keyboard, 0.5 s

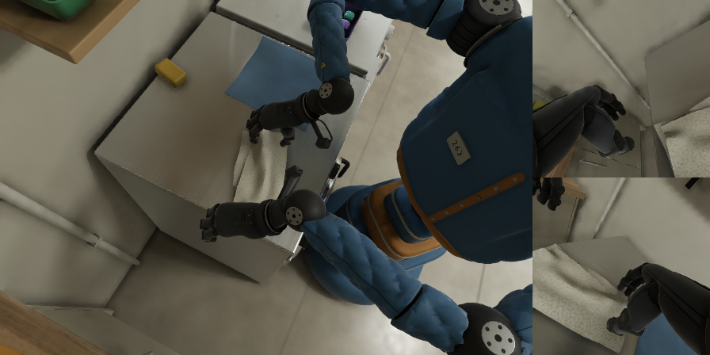R 74 701 405, -4 100 1, -99 -4 17, 54, tips 17 12 123, 27 82 124, 6 82 125, -16 82 121. L -19 685 179, -14 99 0, 99 14 -2, 43, tips 17 -17 124, 26 -77 125, 6 -77 125, -15 -77 121. Camera 1618, 9 92 39, 100 -9 0

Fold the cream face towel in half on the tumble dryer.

R> a4 f11 s28 e2 z8 thumb 0 -5 0 index 0 4 0 middle 0 3 0 ring 0 5 0
